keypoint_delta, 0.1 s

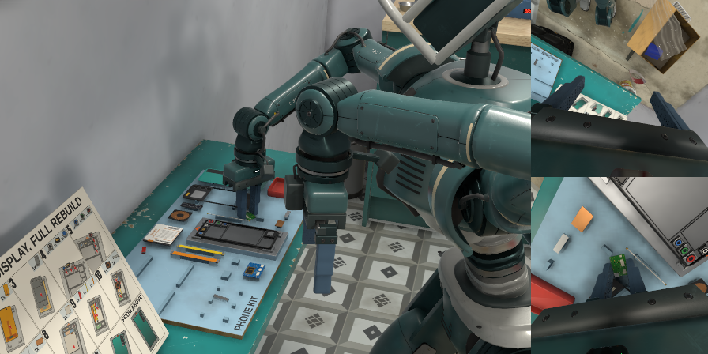R -6 820 1551, 0 100 0, -76 0 -64, 24. L 87 527 873, 0 100 0, 7 0 -100, 110. Base. Camera 1625, 2 43 90, 100 -4 0

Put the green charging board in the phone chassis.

R500489500497500496503500504 L500500500 B500500500
